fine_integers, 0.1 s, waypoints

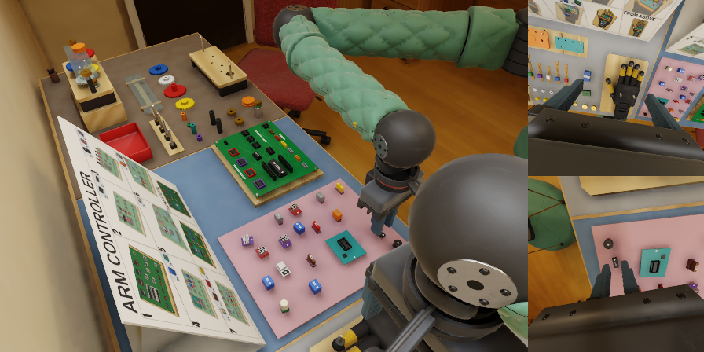R 601 -97 39, -1 0 -100, 98 17 -1, 20. L 806 148 233, 0 0 -100, 0 -100 0, 110. Camera 975 213 628, -29 -65 -71, -89 46 -6
60144,-9679,3906,-20174,-24039,69,1973,80568,14821,23278,-31401,0,21,11000

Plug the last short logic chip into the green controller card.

59991,-9539,3129,-20173,-24039,73,1973,80588,14796,23290,-31402,2,6,11000
